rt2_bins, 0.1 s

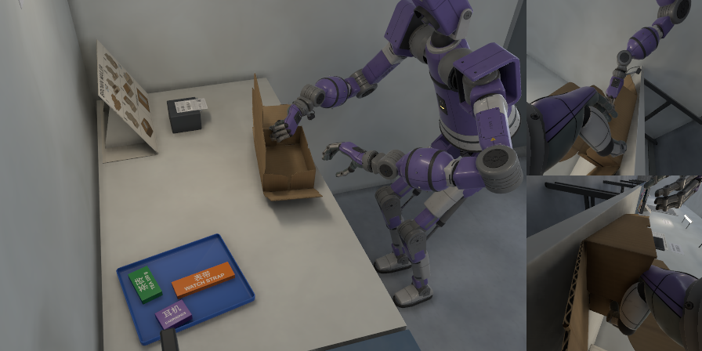R 613 -140 51, 90 -16 -40, 17 99 0, 0, tips 18 36 107, 20 50 108, 6 45 63, -10 43 56. L 460 97 68, 47 -37 -80, -19 84 -50, 47, tips 15 -16 124, 21 -78 126, 4 -78 125, -12 -78 122. Base. Camera 1015 1231 1063, -21 -74 -64, -96 27 0

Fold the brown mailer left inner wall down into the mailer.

0 128 128 128 128 128 128 255 128 128 128 128 128 128 128 128 128 128 128 128 129 132 128 129 126 129 130 128 128 128 128 128 128 128 128 128 128 128 128 128 128 128
